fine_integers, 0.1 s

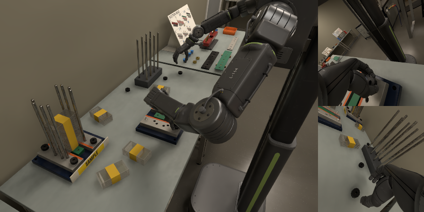R 497 -309 88, 0 0 -100, 78 63 0, 45, tips 13 11 105, 17 69 105, 3 69 105, -11 69 102, -23 71 91. L 316 232 57, 0 0 -100, 57 82 0, 19, tips 12 -23 104, 19 -53 104, 5 -57 104, -8 -36 47, -18 -35 43. Base. Camera 103 882 691, 33 -72 -61, -91 -42 1
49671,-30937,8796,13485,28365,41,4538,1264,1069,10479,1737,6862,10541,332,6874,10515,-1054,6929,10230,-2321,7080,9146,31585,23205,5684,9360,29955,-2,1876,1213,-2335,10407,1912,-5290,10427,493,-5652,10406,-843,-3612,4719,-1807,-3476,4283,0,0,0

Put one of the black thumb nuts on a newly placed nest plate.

49668,-30936,8772,13484,28368,41,4549,1277,1042,10480,1734,6889,10502,335,6831,10528,-1059,6992,10227,-2322,7064,9149,31645,23285,5634,12560,28774,-13,391,1034,-3950,9907,1913,-5101,10408,465,-4366,9885,-889,-3563,4669,-1753,-3398,4345,-4,-1,2
